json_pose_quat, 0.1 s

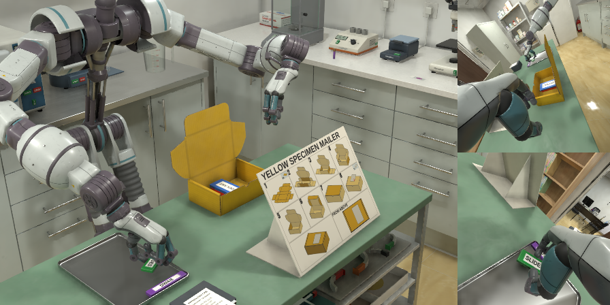R 817 -461 914, 0 0 -100, 90 44 0, 16, tips 25 33 133, 26 83 135, 9 55 81. L 652 246 1083, 3 -8 -100, -32 94 -9, 44, tips 21 -26 153, 30 -90 155, 6 -90 154. Base. Camera 1962 -1328 1905, -63 65 -42, 72 69 -2
{"right": {"position": [0.817, -0.461, 0.914], "rotation": [0.001, -0.529, -0.849, -0.002], "gripper": 0.016, "thumb": [0.025, 0.033, 0.133], "index": [0.026, 0.083, 0.135], "middle": [0.009, 0.055, 0.081]}, "left": {"position": [0.652, 0.246, 1.083], "rotation": [0.006, -0.165, 0.985, -0.043], "gripper": 0.044, "thumb": [0.021, -0.026, 0.153], "index": [0.030, -0.090, 0.155], "middle": [0.006, -0.090, 0.154]}, "base": [0.000, 0.000, 0.000]}

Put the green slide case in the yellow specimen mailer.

{"right": {"position": [0.817, -0.460, 0.917], "rotation": [0.001, -0.525, -0.851, -0.002], "gripper": 0.012, "thumb": [0.025, 0.035, 0.132], "index": [0.026, 0.080, 0.134]}}
